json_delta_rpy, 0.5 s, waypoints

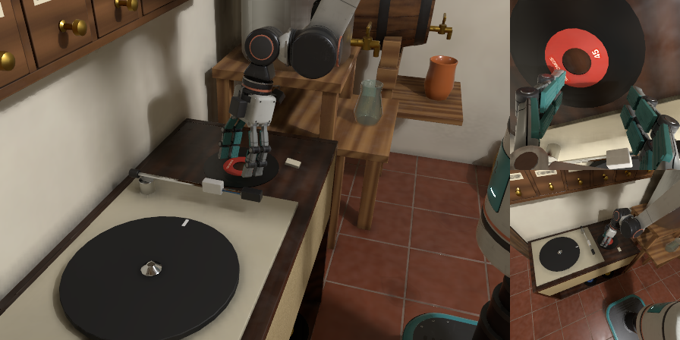R 664 82 42, 16 20 -97, -80 60 -1, 82. Camera 349 938 590, 26 -80 -53, -95 -31 0

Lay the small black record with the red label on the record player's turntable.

{"arm": {"position": {"x": -18.2, "y": 5.8, "z": -0.9}, "rotation": {"roll": -0.2, "pitch": 0.5, "yaw": 1.1}}}
